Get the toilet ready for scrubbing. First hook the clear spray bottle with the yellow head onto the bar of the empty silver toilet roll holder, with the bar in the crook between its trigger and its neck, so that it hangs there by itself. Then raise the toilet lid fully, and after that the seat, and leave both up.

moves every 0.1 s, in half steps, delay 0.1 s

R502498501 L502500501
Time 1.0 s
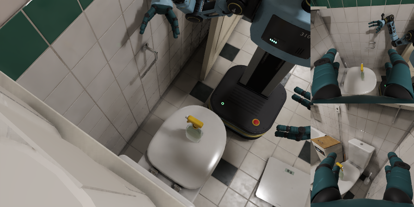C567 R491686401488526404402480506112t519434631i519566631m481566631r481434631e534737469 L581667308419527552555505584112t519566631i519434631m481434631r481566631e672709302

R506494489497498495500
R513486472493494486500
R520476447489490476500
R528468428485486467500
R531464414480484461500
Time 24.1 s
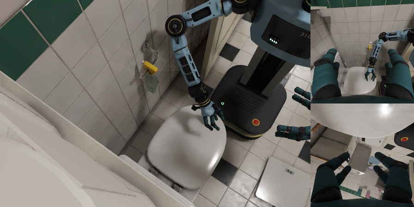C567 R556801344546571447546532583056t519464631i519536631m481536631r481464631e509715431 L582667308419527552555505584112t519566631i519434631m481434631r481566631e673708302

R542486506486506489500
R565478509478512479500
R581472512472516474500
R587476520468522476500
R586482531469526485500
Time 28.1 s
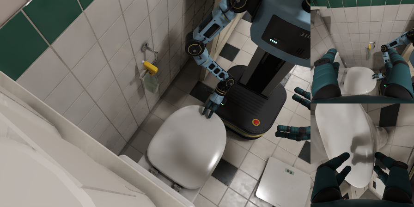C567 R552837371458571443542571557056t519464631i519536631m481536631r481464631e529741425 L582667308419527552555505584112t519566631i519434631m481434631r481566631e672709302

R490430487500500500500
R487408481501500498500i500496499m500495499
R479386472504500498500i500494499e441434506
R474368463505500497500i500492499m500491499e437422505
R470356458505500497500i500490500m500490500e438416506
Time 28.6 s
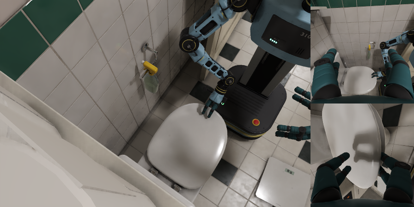C567 R551825369459572444543569558062t519464631i519542631m481542631r481464631e522735427 L582667309419527552555505584112t519566631i519434631m481434631r481566631e672709302

R468352453505500497500i500490500m500490500
R462352448505500497500i500489500m500489500
R462354446505500497500i500490500m500489500
R460356444
R458358440503500497500
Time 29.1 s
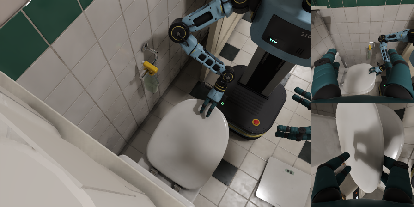C567 R544794360462577448545564562054t519464631i519534631m481534631r481464631e510716429 L582667308419527552555505584112t519566631i519434631m481434631r481566631e672709302

R454362434
R450366428503500497500m500497500e479424494
R445370422i500498500m500498500e484424485
R442376419503500500500i500499500m500498500e488428480
R439380414i500499500m500499500e493440477
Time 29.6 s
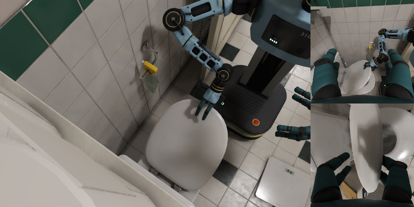C567 R536771348464578450546562563053t519464631i519533631m481533631r481464631e506704429 L582667308419527552555505584112t519566631i519434631m481434631r481566631e672709302

R437386410i500499500e497444472
R432390406497500500500i500499500m500499500e502452466
R429394403495500503500i500499500
R429400401489500507500i500499500
R427406399483500512500
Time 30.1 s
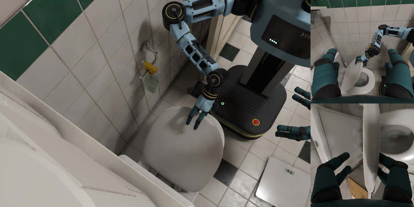C567 R521748329463578450546562563055t519464631i519535631m481535631r481464631e506692422 L582667308419527552555505584112t519566631i519434631m481434631r481566631e672709302

R426414398477500515500i500499500
R424420397475500518500m500498499
R422428393474500520500
R422438393475500518500
R426452398477500515500
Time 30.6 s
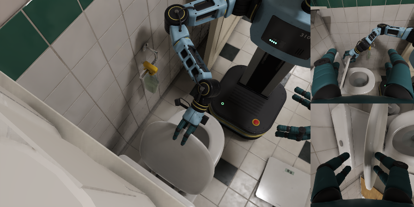C567 R506732307456567440539574554056t519464631i519536631m481536631r481464631e509689413 L582667308419527552555505584112t519566631i519434631m481434631r481566631e672709302

R431462405481500513500
R437472412483500512500m500499500
R442480422486500511500i500500499e532502441
R451488434488500508500i500501500
R459492443489500507500i500501500m500501500
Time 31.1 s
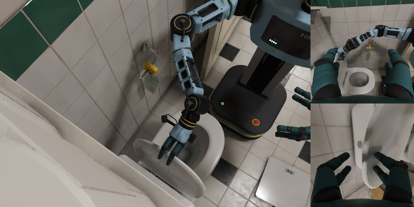C567 R492725289451556433533583545055t519464631i519535631m481535631r481464631e514689401 L582667308419527552555505584112t519566631i519434631m481434631r481566631e672709302

R466498454492500506500
R470500460493500505500
R474502466493500505500
R479502472
R487500481
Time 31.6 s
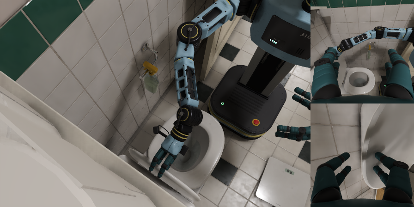C567 R486724279450551431530586542056t519464631i519536631m481536631r481464631e520691393 L582667308419527552555505584112t519566631i519434631m481434631r481566631e673708302

hold
R498500499
hold
hold
hold
hold
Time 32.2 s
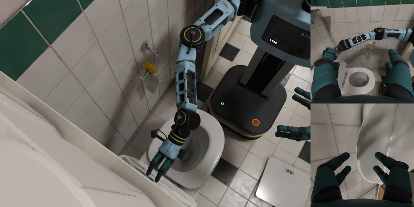C567 R484725277449550430530586541056t519464631i519536631m481536631r481464631e521691392 L582667308419527552555505584112t519566631i519434631m481434631r481566631e673708302

hold
R502498504
hold
hold
R502498504
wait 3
R514486521
R529474544
R547464569
R560466588
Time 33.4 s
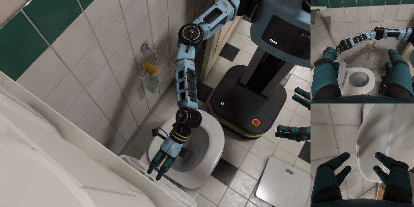C567 R486723279449550430530586541056t519464631i519536631m481536631r481464631e519690395 L582667308419527552555505584112t519566631i519434631m481434631r481566631e673709302

R573482604501500498500
R578504613505500497500
R578536613512500492500e466500576
R575564608517500488500e475508562
R571584599521500484500e483512546
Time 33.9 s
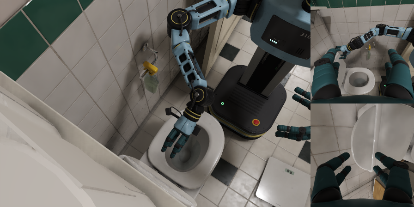C567 R499721298450552431530586542056t519464631i519536631m481536631r481464631e509689411 L582667308419527552555505583112t519566631i519434631m481434631r481566631e673709302

R568596597524500483500
R568598594525500482500
R568602597525500482500
R568602594524500483500
R566604593520500485500
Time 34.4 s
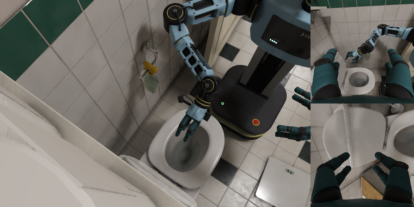C567 R514741319457567440540574554056t519464631i519536631m481536631r481464631e506693421 L582667308419527552555505583112t519566631i519434631m481434631r481566631e672708302

R566606593517500488500
R565608592514500489500
R565610592512500492500
R564610589
R563610588
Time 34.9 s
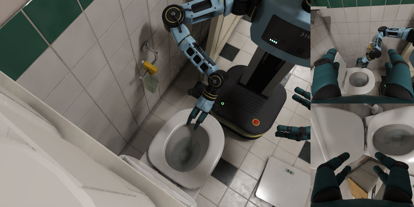C567 R527762337462576447545565561056t519464631i519536631m481536631r481464631e506702427 L582667308419527552555505583112t519566631i519434631m481434631r481566631e672708302

R561612586e511552512
R561614583
R561616583499500502500
R559618582496500502500
R556620580
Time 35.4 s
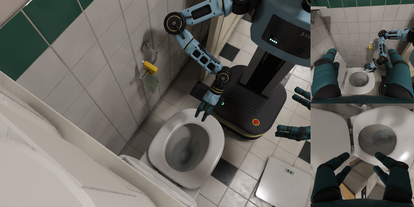C567 R539785353462576448545564562056t519464631i519536631m481536631r481464631e509713429 L582667308419527552555505584112t519566631i519434631m481434631r481566631e673708302

R554624576495498503500
R551626570495498503500
R549630566493500505500e546578491
R546632564493500505500
R540632556495500503500
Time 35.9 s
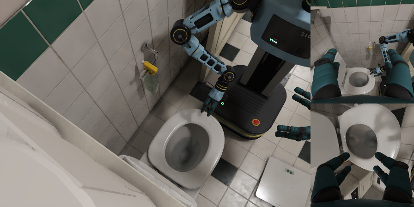C567 R549810367460573445543568559056t519464631i519536631m481536631r481464631e517729428 L582667308419527552555505584112t519566631i519434631m481434631r481566631e672708302

R533630545495498503500
R520620526
R507608511
R497588497
R494570492
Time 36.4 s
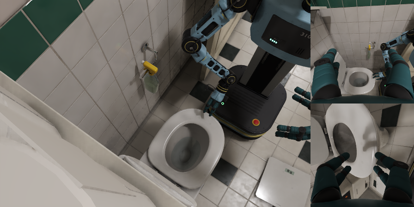C567 R554833373458570443541571557056t519464631i519536631m481536631r481464631e527740427 L582667308419527552555505584112t519566631i519434631m481434631r481566631e672708302

R495546493
R498526496
R498512499
hold
hold
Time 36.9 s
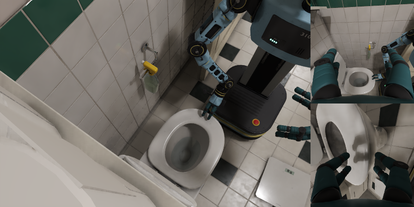C567 R553843372459571443541571558056t519464631i519536631m481536631r481464631e533744425 L582667308419527552555505584112t519566631i519434631m481434631r481566631e672708302

hold
hold
hold
R500498500
R498498499
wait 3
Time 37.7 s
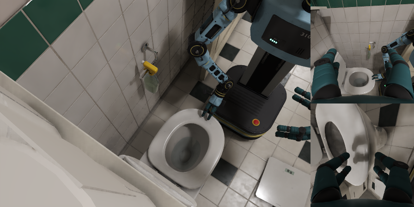C567 R553843372459571443541570558056t519464631i519536631m481536631r481464631e533744425 L582667308419527552555505584112t519566631i519434631m481434631r481566631e672708302

R492500491
R485502480
R482498472
R482490472e491490482
R485470480
R490450487
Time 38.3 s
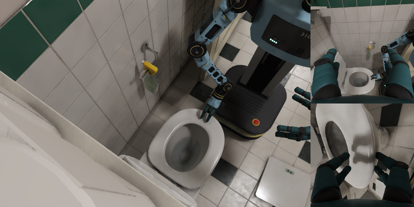C567 R550843368459571443541570558056t519464631i519536631m481536631r481464631e532743424 L582667308419527552555505584112t519566631i519434631m481434631r481566631e672709302

R489422486501502498500i500497500m500497501
R485398480i500494500m500494501
R479376472503500497500i500492500m500492501
R475362467505500497500i500490500m500490500e430420510
R471354463507500495500i500489500m500489500e434414508
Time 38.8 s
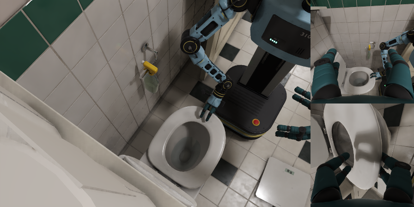C567 R548826365460573445543568559061t519464631i519542631m481542631r481464631e520732425 L582667308419527552555505584112t519566631i519434631m481434631r481566631e672709302

R469350459505500497500i500489500m500488500e441412509
R464352452504500498500i500488499e448414509
R463354447504500498500i500488499m500488499
R462356446503500497500
R460358441503500497500
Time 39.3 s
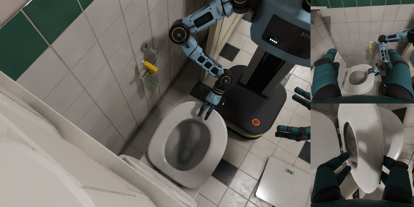C567 R543800358462577448545564562053t519464631i519534631m481534631r481464631e512719427 L582667308419527552555505584112t519566631i519434631m481434631r481566631e672709302

R454364436i500497500
R450368431503500500500i500498500m500498500
R446372424501500498500i500499500
R444376420501500498500i500499500m500499500
R439382414i500499500m500499500
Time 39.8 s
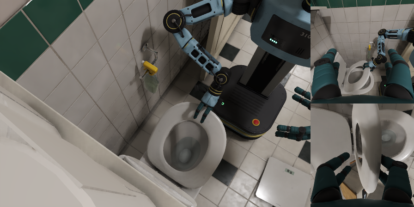C567 R533772344464579450546562564053t519464631i519533631m481533631r481464631e506702427 L582667308419527552555505584112t519566631i519434631m481434631r481566631e672709302

R436386411i500500501m500499500
R432392406495500503500m500499500e502446463
R432398403492500506500i500499500m500499500e504452460
R429406401486500511500i500499500
R426412398481500513500
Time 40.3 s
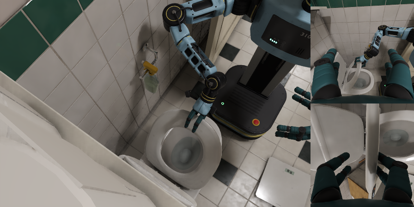C567 R520751326463577449545563563055t519464631i519536631m481535631r481464631e506693421 L582667308419527552555505584112t519566631i519434631m481434631r481566631e672709302

R423420395479500514500
R423428395479500514500
R424438397481500513500m500499500
R429448401483500512500
R433460409486500511500
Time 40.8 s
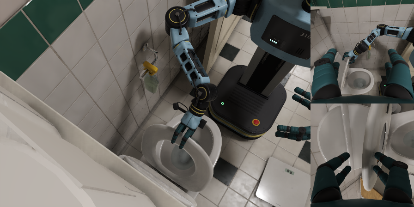C567 R504737305457568440540574555055t519464631i519536631m481536631r481464631e509690411 L582667308419527552555505584112t519566631i519434631m481434631r481566631e672709302

R439468417487500510500
R447476429489500507500i500499499
R455484438492500506500
R462488448493500505500m500499500
R467492455493500505500
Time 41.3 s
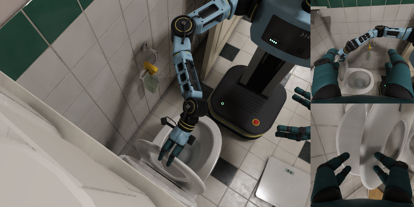C567 R494731290454562436536579550055t519464631i519535631m481536631r481464631e514690402 L582667308419527552555505584112t519566631i519434631m481434631r481566631e673709302

R472494462i500501500
R475496467495500503500
R479498472m500501500
R482498478
R489498486496500502500
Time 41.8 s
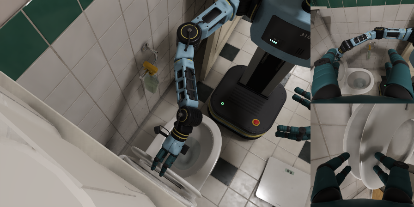C567 R487730282453559434534581548055t519464631i519536631m481536631r481464631e519692394 L582667308419527552555505584112t519566631i519434631m481434631r481566631e673709302

hold
hold
Rm500499500
Ri500499501
Rm500498500
R500498503
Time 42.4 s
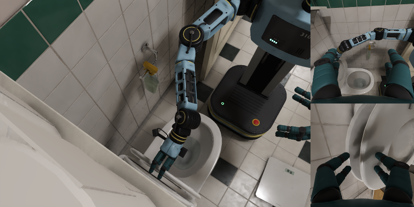C567 R486730280452558434534582547057t519464631i519537631m481537631r481464631e520692393 L582667308419527552555505584112t519566631i519434631m481434631r481566631e672709302

R509488515m500497500
R518476528i500498500
R532466547m500498500e469474542 Le497500500
R543462561i500499500m500501500
R553470574m500501500
R560480585i500501500
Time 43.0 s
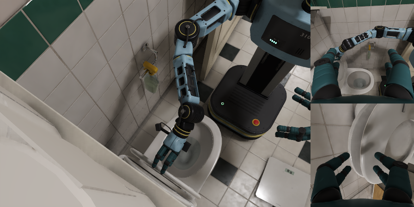C567 R491725287452557433534582546055t519464631i519535631m481535631r481464631e514688402 L582667308419527552555505583112t519566631i519434631m481434631r481566631e672709302

R562490589
R560492588
R553494574
R542496560
R528498538
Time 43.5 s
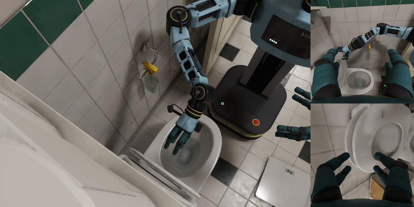C567 R503723303452557433533582546056t519464631i519536631m481536631r481464631e508687414 L582667308419527552555505583112t519566631i519434631m481434631r481566631e672709302

hold
hold
hold
hold
hold
hold
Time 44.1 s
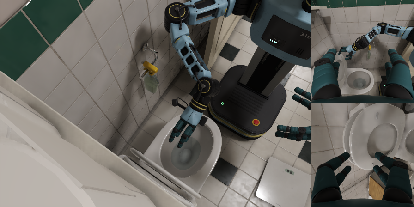C567 R505723306452557433534582546056t519464631i519536631m481536631r481464631e508687415 L582667308419527552555505584112t519566631i519434631m481434631r481566631e672709302

R500500503
hold
hold
hold
hold
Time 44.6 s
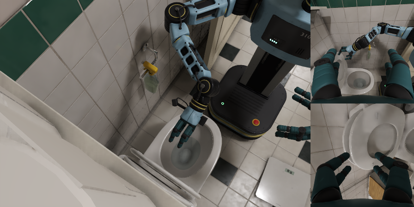C567 R505723306452557433534582546056t519464631i519536631m481536631r481464631e508687416 L582667308419527552555505584112t519566631i519434631m481434631r481566631e672709302

hold
hold
hold
hold
hold
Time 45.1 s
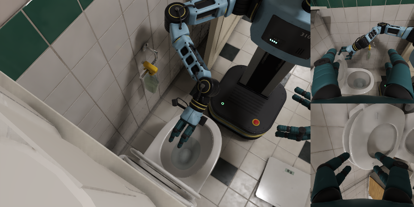C567 R505723306452557433534582546056t519464631i519536631m481536631r481464631e508687416 L582667308419527552555505584112t519566631i519434631m481434631r481566631e672709302

done
